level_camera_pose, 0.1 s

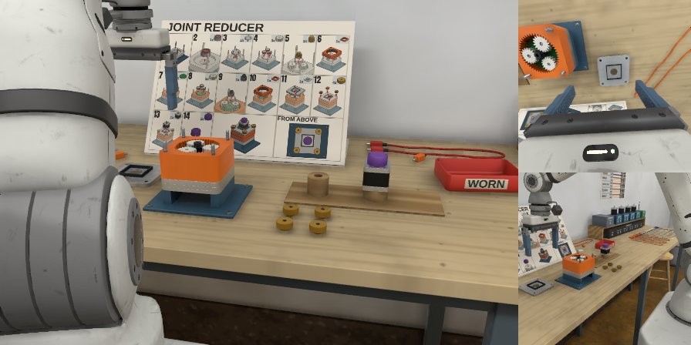R -210 185 851, 0 100 0, -98 0 22, 110. Base. Camera 334, 0 35 94, 100 1 0
R448546463500600500402500522110 B500500500

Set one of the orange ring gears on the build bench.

R456546456500600500402500522110
